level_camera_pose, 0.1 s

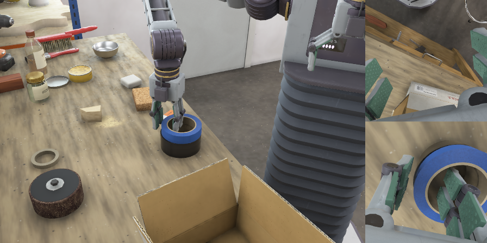R -36 574 839, 0 100 0, 94 0 -35, 46. L 345 345 705, 0 100 0, 94 0 -35, 112. Camera 645, 1 56 83, 100 -1 0
R491644460500600500594500465046 L586586426500600500594500465112

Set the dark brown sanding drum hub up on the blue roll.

R491640460
